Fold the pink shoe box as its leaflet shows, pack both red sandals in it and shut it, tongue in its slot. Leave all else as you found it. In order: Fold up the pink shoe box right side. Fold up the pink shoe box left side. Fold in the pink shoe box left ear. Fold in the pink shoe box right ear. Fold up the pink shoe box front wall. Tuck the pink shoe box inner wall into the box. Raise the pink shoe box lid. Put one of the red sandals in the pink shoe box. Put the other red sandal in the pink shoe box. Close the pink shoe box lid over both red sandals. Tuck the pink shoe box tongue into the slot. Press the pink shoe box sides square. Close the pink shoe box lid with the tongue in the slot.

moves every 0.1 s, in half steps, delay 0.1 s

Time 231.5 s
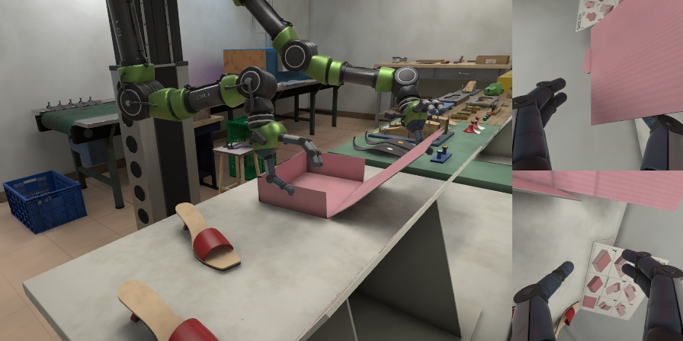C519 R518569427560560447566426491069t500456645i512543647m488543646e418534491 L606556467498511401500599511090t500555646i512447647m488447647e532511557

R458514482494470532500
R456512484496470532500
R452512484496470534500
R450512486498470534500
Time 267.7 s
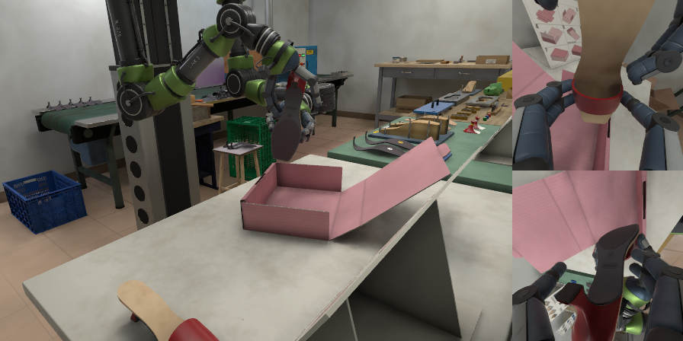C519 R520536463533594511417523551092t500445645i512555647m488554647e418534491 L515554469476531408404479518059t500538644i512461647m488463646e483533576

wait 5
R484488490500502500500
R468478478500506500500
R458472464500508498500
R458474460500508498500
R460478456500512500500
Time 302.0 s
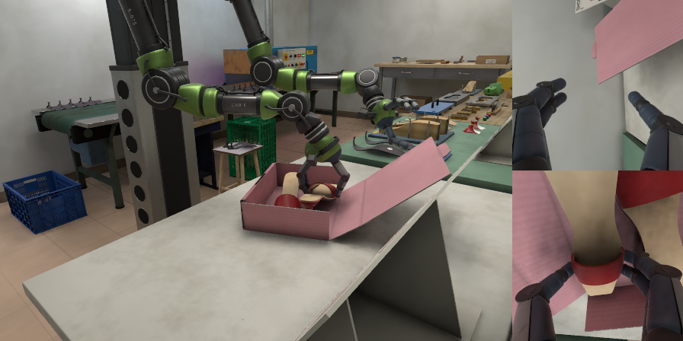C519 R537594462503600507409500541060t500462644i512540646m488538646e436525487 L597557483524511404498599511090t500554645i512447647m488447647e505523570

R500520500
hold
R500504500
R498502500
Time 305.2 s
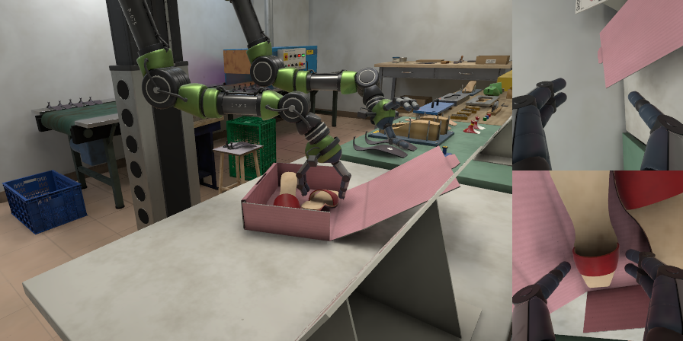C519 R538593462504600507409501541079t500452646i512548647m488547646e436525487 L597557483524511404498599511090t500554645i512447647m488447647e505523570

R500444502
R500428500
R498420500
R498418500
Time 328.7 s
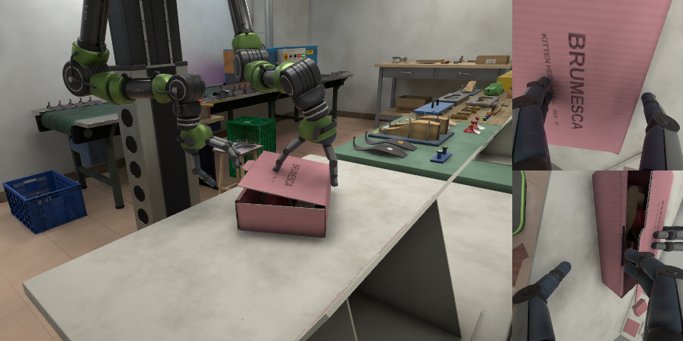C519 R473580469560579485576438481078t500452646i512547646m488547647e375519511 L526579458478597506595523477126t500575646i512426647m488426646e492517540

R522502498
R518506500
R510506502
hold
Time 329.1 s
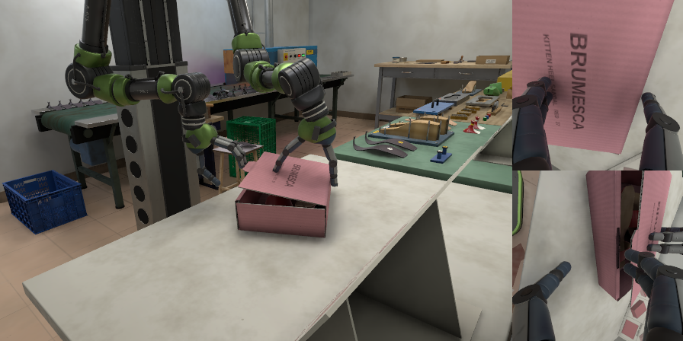C519 R476580469560579485576438481077t500452646i512546646m488546647e377520509 L526579458478597506595523477126t500575646i512427647m488426646e492517540

Li500499500
Rm500502499
Ri500501500 Li500499500
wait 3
Ri500502501 L500500504
hold
Rm500501501
Ri500502500 L500500502
Rm500500501
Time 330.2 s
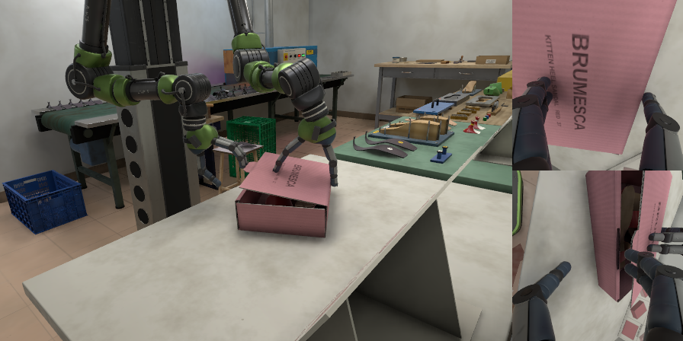C519 R476580469560579485576438481078t500452646i512547647m488547647e377520509 L526579458478597506595523477126t500575646i512426647m488426646e492517540

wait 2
R500498500 L500502502498498498500
R502496498500498500500 L498504500498498496500
R506496498 L498506502m500500501
R510500498i500502499m500501499 L498506502498500496500
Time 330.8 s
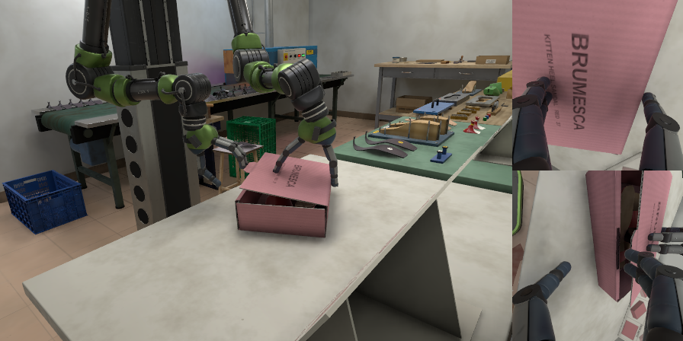C519 R476580468560579486576438482077t500452646i512546647m488546647e378521509 L526579458479598505595522478126t500575646i512426647m488426646e492517540

R510508498
R508514498 Li500500499
R504520498i500505500m500504500 L498502502500500498500
R502524500i500506500m500505500
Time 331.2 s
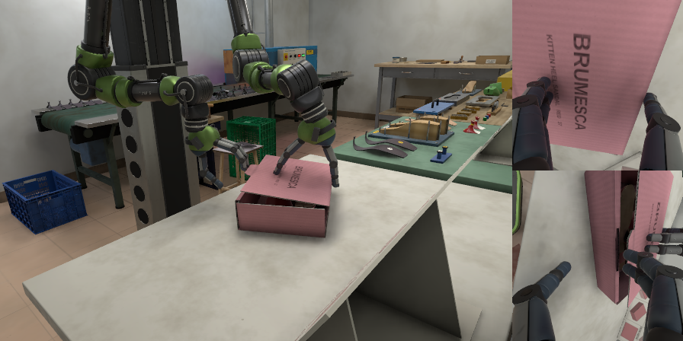C519 R477582468560579486576438482076t500452646i512545646m488545646e379521508 L526580458480598505595520477126t500577645i512426646m488426647e491517540

R500526500 Li500499500m500499499
R498526500m500505500 Lt500496501m500500499
R498524502i500505500 L496500504t500495502i500500501
R496522504i500505501 L494500504
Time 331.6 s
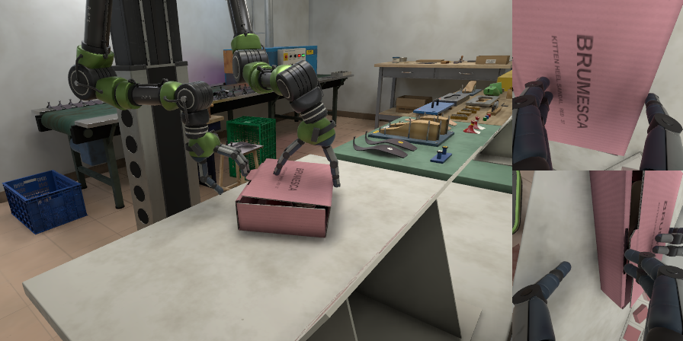C519 R477586468561578486576438482078t500452646i512547646m488546646e379521508 L526580458481598505595520477126t500578644i512425646m488426647e491517540

R496518504 Lt500494503
R496516502 L494500504t500493503i500501500
R496512502 L494500504
R496510502 L494500502t500492503
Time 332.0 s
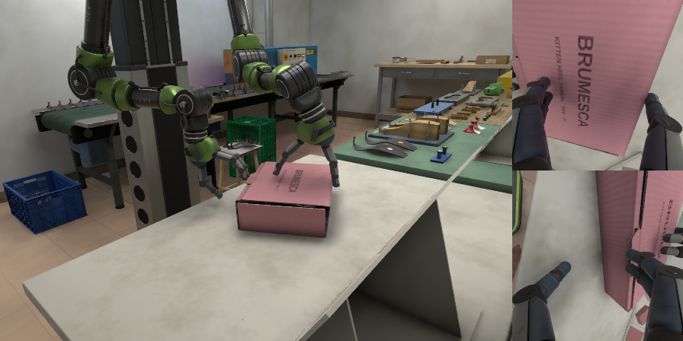C519 R476589468561578486576438482079t500452646i512548647m488548646e379521509 L526580458481598505595520477126t500578644i512426647m488426646e491517541

R498510502i500503500m500502501 L494500502
R500510502m500501501 Lt500492503
Ri500502500m500500501
Ri500501500 Lt500492504
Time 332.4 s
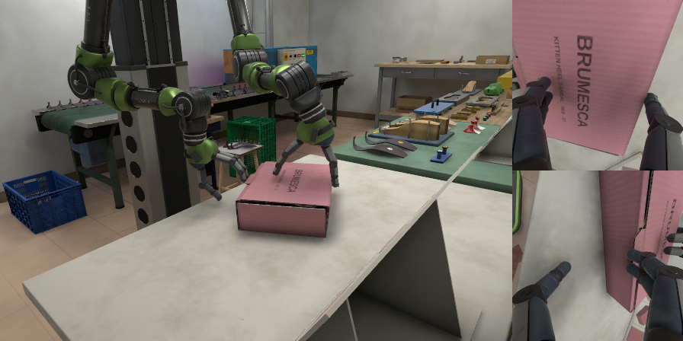C519 R476590468561578486576437482080t500452646i512549647m488549647e378521509 L526580458481598505595519477126t500577644i512426647m488426646e491517541

Lt500491504
Ri500501500m500500499
Ri500501500
Rm500501500
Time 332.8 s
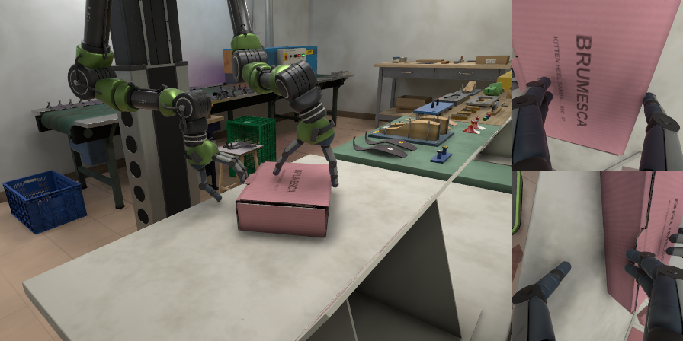C519 R476591468561578486576438482078t500452646i512547647m488547647e379521509 L526580458481598505596519477126t500576645i512426647m488426646e491517541

Rm500501500 Lt500492503
hold
L492504504500500496500
L490508504498500492500
Rm500502500 L490512504496500486500
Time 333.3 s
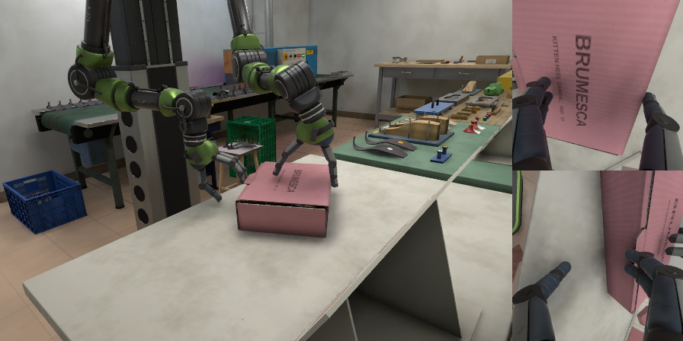C519 R476591468561578486576438482077t500452646i512546647m488546647e379521509 L525580458483598505596518478126t500575646i512426647m488426646e491518541

L490514504496500486500
R496498504 L492512504496500488500
R492494506i500504500m500503500 L492508504498500492500
R488488506
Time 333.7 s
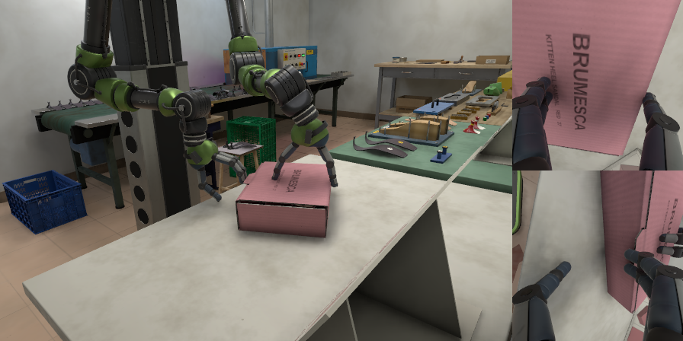C519 R475591468561578486576438482077t500452646i512546647m488546647e378521509 L525582458491600502597509477126t500575646i512426646m488426646e488519543

R490482502
R496478500 L494506504t500494502
R500478498i500499500m500499500 L492506506t500495502i500502501m500502501
R508486498i500498500
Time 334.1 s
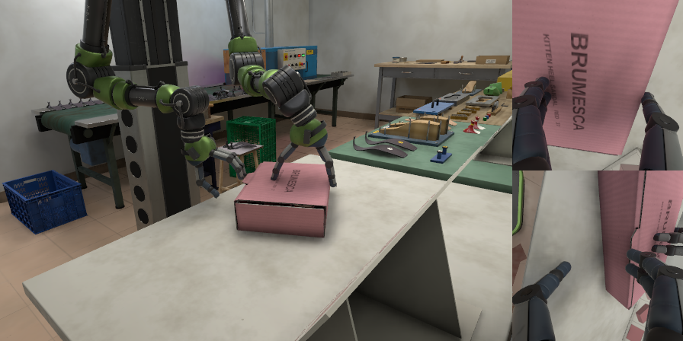C519 R474587468560579486576438482080t500452646i512549647m488548646e377520510 L524582458492600502597508477126t500573646i512424646m488424646e488519544

R514492498 L492504506t500496502m500503502
R516498498 Lt500496501i500503502
R510500500 Lt500496501i500503502
R504502502 Lt500497501m500503502
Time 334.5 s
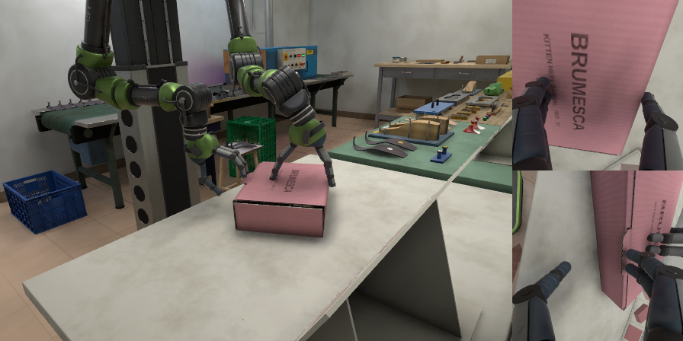C519 R477586468560579486576438482079t500452646i512548647m488548647e379521509 L524582458492600502597508477126t500573646i512425646m488425646e488520544

Li500504501m500504501
Li500504501m500504501
Lt500497501
Lt500497501
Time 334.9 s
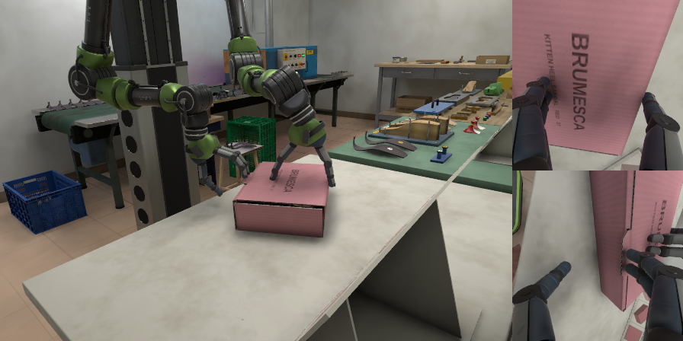C519 R477587468560579486576438482079t500452646i512548647m488548647e379521509 L524582458491600502597509477126t500574646i512426646m488426646e488519544

Lt500497501
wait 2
R500500504 Lt500498501m500504501
hold
Li500504501
hold
Lm500503502
Li500503502
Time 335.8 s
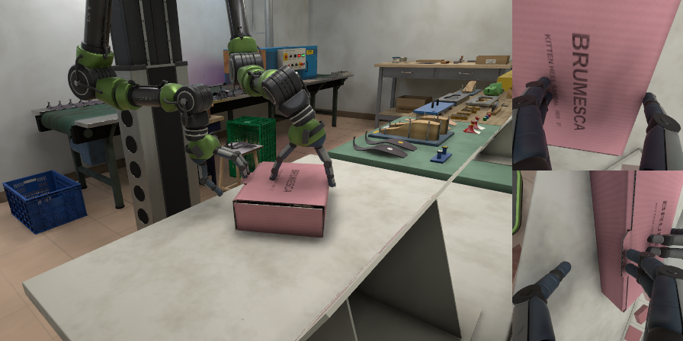C519 R477587468560579486576438482079t500452646i512548647m488548647e379521508 L524582458491600502597509477126t500575645i512426646m488426646e488519544

hold
R496498502
R490498504
R486500504 Lm500504501
R490506504 Li500504501
R496508502
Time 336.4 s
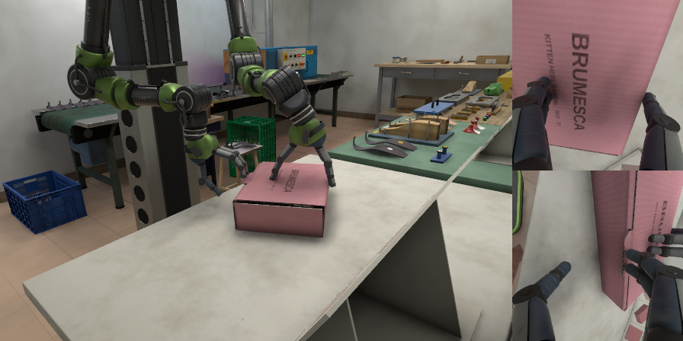C519 R476587468560579486577438482079t500452646i512548647m488548647e378521509 L524582458491600502597509477126t500575646i512426647m488426647e488519544

R500510502
L500504504500500500500
R500504502i500499500 L502498504502500506500
Rm500499500 L504494502504500512500
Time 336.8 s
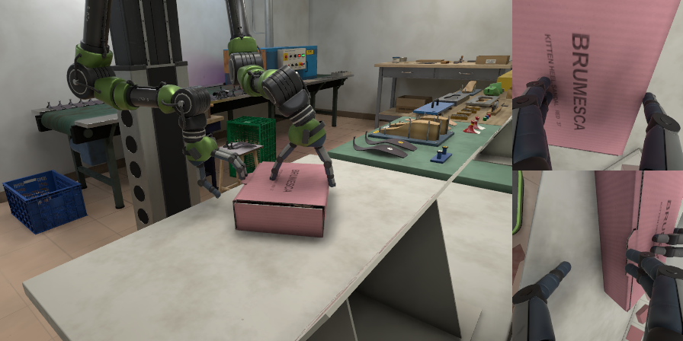C519 R475588468560578486576438482079t500452646i512548647m488548646e378521509 L524582458491600502597509477126t500575646i512426647m488426646e488519544

L504490502506500516500
L504490502504500516500i500499500m500499500
Li500497499m500497499
Ri500498500 Lt500499501
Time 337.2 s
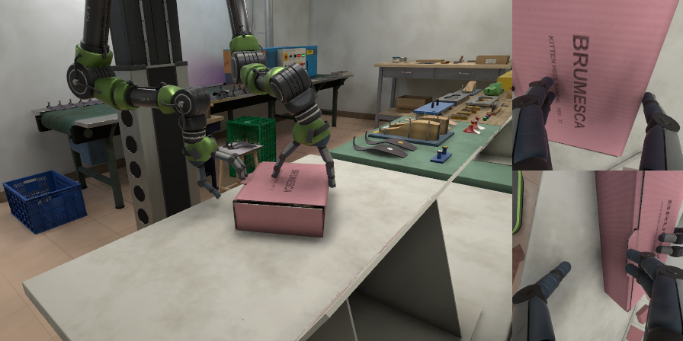C519 R475588468561578486576438482079t500452646i512548647m488548646e378521509 L524581458482598505596518478126t500574646i512428647m488428647e490518541

hold
L498498502
Rm500498501 Lt500499500
hold
R500504502
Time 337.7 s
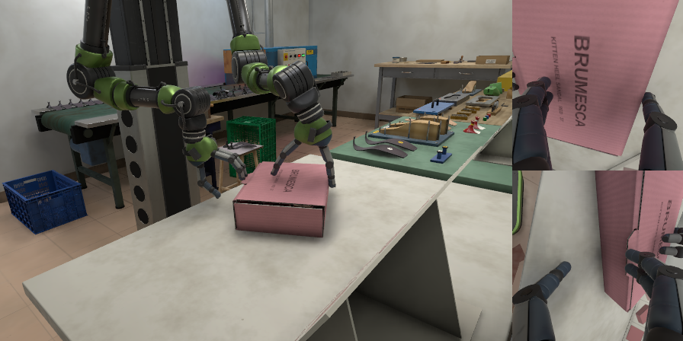C519 R475588468561578486576438482078t500452646i512547647m488548647e378521509 L524580458481598505596519478126t500575646i512426647m488426647e490518541

R500506502m500498500
R502508502
R504508502 Lt500499500
R506508500
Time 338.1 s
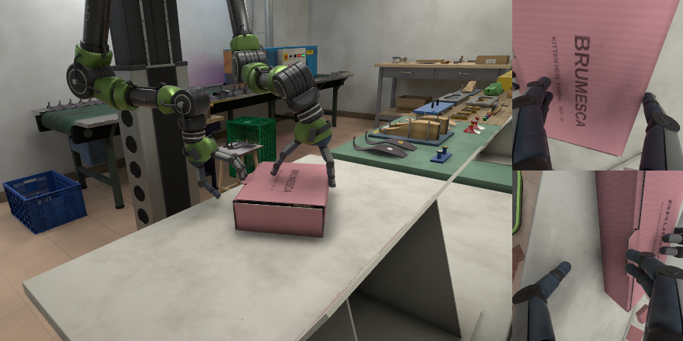C519 R475589468561578486576437482079t500452646i512548646m488548647e378520509 L524580458481598505596519478126t500575646i512426647m488426647e490518541

R508506500i500497500
R510506500
R510504498i500496501m500496501 L498498502
L496498502
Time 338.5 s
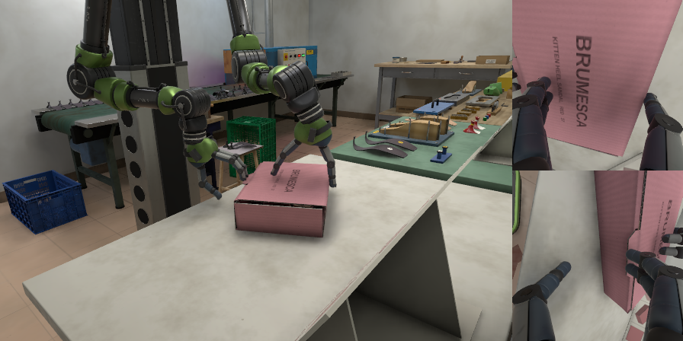C519 R476589468561578486576437482079t500452646i512548646m488548646e378521509 L524580458481598505596519478126t500577645i512426647m488426647e491518541

R506502500 L494498502t500496502
hold
Lt500495503
Rm500498500 Lt500494503
